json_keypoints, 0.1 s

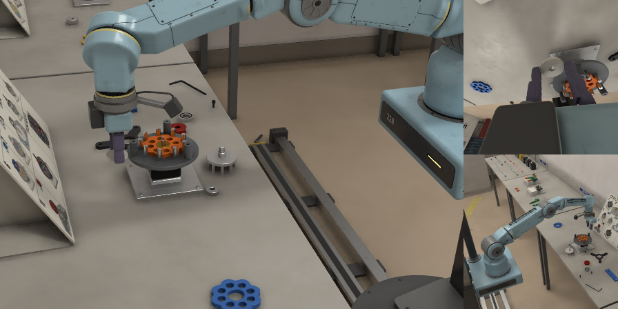R 768 103 110, 0 0 -100, 0 -100 0, 35. Base. Camera 921 1213 743, -26 -83 -49, -96 29 2
{"arm": {"points": [767.4, 102.7, 229.9, 768.0, 130.2, 110.0, 767.9, 75.7, 109.9]}, "base": [0.0, 0.0, 0.000]}

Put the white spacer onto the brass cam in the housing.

{"arm": {"points": [744.6, 87.2, 247.9, 744.9, 112.0, 128.0, 744.8, 62.8, 127.9]}, "base": [0.1, -0.1, 0.000]}
